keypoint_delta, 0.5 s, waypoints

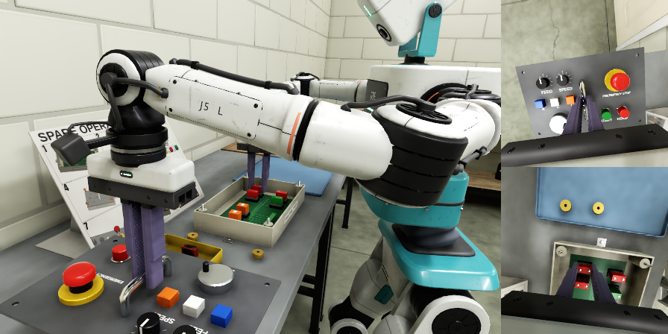R 35 368 979, 0 100 1, 93 0 -38, 31. L -131 279 389, 0 100 0, -92 0 38, 12. Base. Camera 407, 1 30 96, 100 -3 0

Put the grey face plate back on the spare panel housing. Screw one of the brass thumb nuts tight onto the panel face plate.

R500508501510499495492499502 L500498500511499496489499505 B500500500
